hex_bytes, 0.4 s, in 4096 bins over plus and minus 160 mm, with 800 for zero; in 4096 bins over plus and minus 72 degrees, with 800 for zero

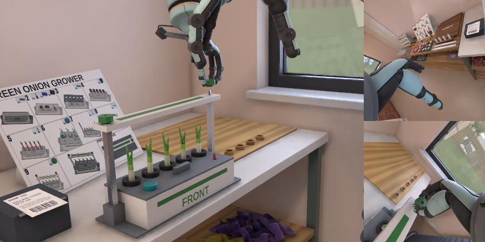R 61 164 1048, 1 100 0, 63 -1 77, 22, tips 14 21 104, 20 56 105, 5 56 105. L 63 39 427, 0 100 0, 98 0 22, 81, tips 13 10 103, 18 -89 104, 3 -90 105. Base. Camera 421, -1 25 97, 100 5 0

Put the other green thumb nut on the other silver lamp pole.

8007DD825800800800E898008008008008008008008008008038057FE800800800000800800800800800800800800800800800800
